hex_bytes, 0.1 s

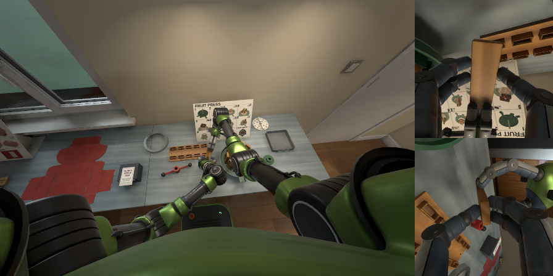R 21 802 399, -27 54 -80, -4 -84 -55, 6, tips 0 -11 144, 12 12 146, -12 12 146. L 2 834 344, 8 79 61, -96 -10 26, 33, tips 0 26 145, 12 -24 147, -12 -24 146. Base. Head -6 59. Camera 950, 0 86 51, 100 0 0

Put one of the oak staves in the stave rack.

800800800800800800FFF800800800800800800800800800800800800800800800B4E8008177FF8007ED8028007ED801800800800800800
